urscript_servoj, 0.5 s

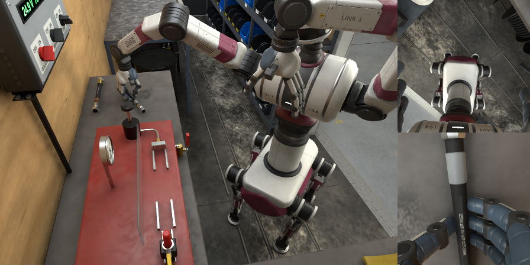R joints 151 29 -64 86 37 -55 -65, 370 -705 19, -1 0 -100, 93 -37 -1, 9, tips 0 -16 144, 23 11 146, 0 11 146, -23 11 146. L joints 170 9 66 82 -29 -93 151, 460 0 333, 0 0 -100, 0 -100 0, 126, tips 0 76 145, 23 -74 147, 0 -74 147, -23 -74 147. Torso joints 124. Camera 1071 182 751, -61 -43 -67, -57 82 0
servoj([2.6400, 0.5085, -1.1168, 1.4935, 0.6380, -0.9641, -1.1347]) # right
rq_move(236) # right
set_thumb([0.000, -0.016, 0.144]) # right
set_index([0.023, 0.011, 0.146]) # right
set_middle([0.000, 0.011, 0.146]) # right
set_ring([-0.023, 0.011, 0.146]) # right
servoj([2.9590, 0.1580, 1.1475, 1.4376, -0.4978, -1.6260, 2.6318]) # left
rq_move(0) # left
set_thumb([0.000, 0.076, 0.145]) # left
set_index([0.023, -0.074, 0.147]) # left
set_middle([0.000, -0.074, 0.147]) # left
set_ring([-0.023, -0.074, 0.147]) # left
set_torso([0.124])

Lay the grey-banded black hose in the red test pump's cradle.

servoj([2.7148, 0.4499, -1.1868, 1.4702, 0.5890, -1.0709, -1.0771]) # right
rq_move(255) # right
set_thumb([0.000, 0.004, 0.135]) # right
set_index([0.023, 0.001, 0.142]) # right
set_middle([0.000, 0.001, 0.142]) # right
set_ring([-0.023, 0.001, 0.142]) # right
servoj([2.9603, 0.1596, 1.1477, 1.4395, -0.4978, -1.6257, 2.6321]) # left
